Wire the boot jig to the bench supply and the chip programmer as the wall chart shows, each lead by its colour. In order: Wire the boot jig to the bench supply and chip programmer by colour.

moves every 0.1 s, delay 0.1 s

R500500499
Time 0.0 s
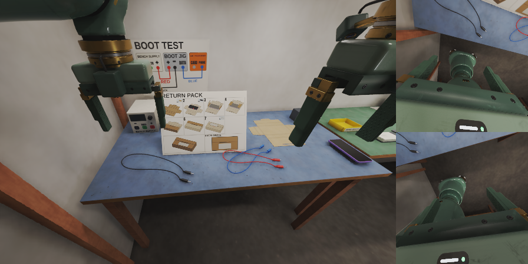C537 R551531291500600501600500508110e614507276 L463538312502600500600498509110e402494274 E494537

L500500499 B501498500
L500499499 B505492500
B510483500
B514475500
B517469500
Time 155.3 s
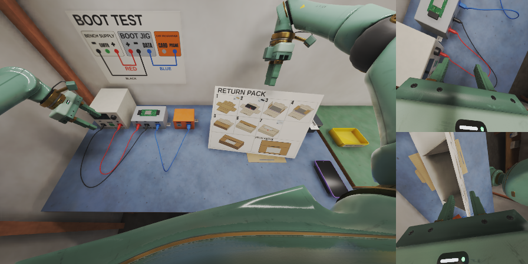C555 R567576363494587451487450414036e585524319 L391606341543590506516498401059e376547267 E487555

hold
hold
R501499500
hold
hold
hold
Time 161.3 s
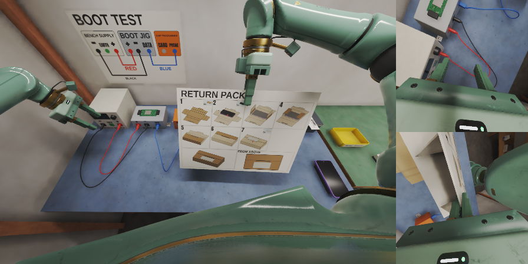C555 R532567326498586450495450414003e593528316 L391606341542590506516498401059e376546266 E487555

R472498496
R472499496499499500500
R471500498
R471500499500499500500
R471499499
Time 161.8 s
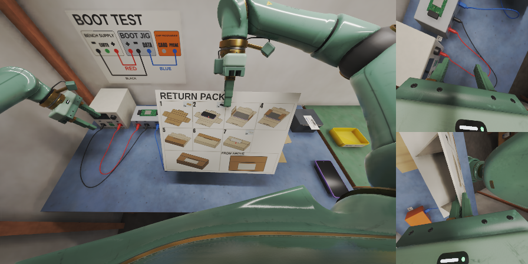C555 R518567325499586450496450414003e583529320 L391606341542590506516498401059e376546267 E487555

R472498499500499500500
R472498499
R471499500
R470500500499499501500
R471500499
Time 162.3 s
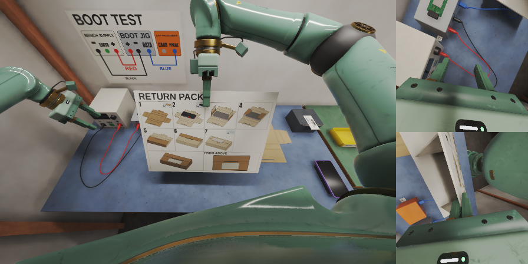C555 R500567325500587450497450413003e566529325 L391606341542590506516498401059e376546267 E487555

R472499499500499500500
R472499499
R472499499
R472499499
R472499499500499500500
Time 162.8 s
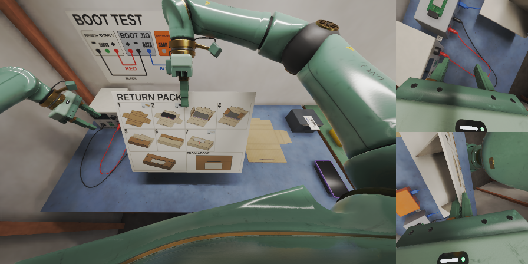C555 R486567325500586450498450414003e553528325 L391606341542590506516498401059e376546267 E487555

R472499499
R472500499
R476503500
R480507501500499500500
R487513502
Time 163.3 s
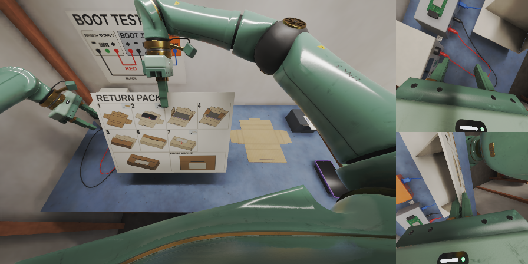C555 R471569325501587450499450413003e535527322 L391606341542590506516498401059e376546267 E487555

R493519502
R499521501
R501518501
R501514501
R500510501
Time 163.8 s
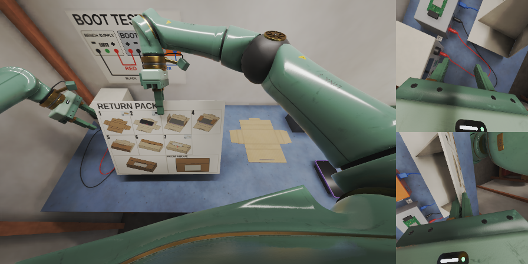C555 R468578326501587450499450413003e532532322 L391606341542590506516498401059e376546266 E487555

R500505500
hold
R501499499
hold
hold
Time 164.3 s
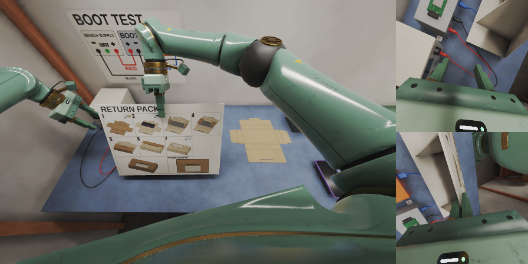C555 R468581327501587450499450413003e532534321 L391606341542590506516498401059e376546267 E487555

hold
hold
R501498499
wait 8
R501500499
R501502500
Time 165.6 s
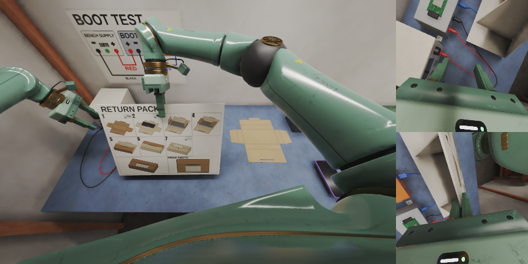C555 R468581327501587450499450413003e532534322 L391606341543590506516498401059e376546267 E487555

R501503500
R500504501
R500505501
R500506502
R501506503
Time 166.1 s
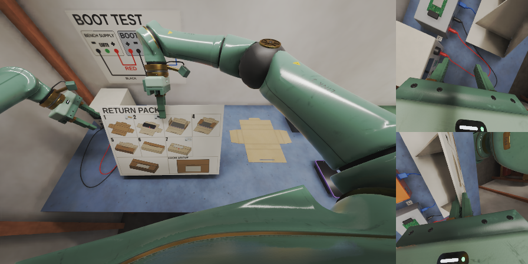C555 R468583327501587450499450413003e532535321 L391606341542590506516498401059e376546267 E487555

R501505504
R501504504
R500503504
R500502503
R500501502
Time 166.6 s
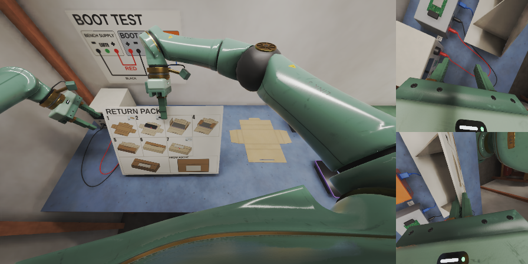C555 R468586329501586450500450414003e530536321 L391606341542590506516498401059e376546267 E487555

hold
R501499500
hold
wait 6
R500499501
R499500502
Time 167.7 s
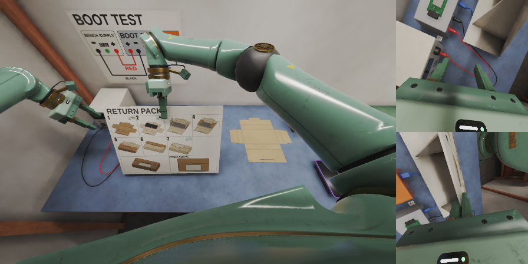C555 R468587330501586450500450414003e530536321 L391606341542590506516498401059e376546267 E487555

R498501503
R499501503
R500502504
R500502503
R499502502
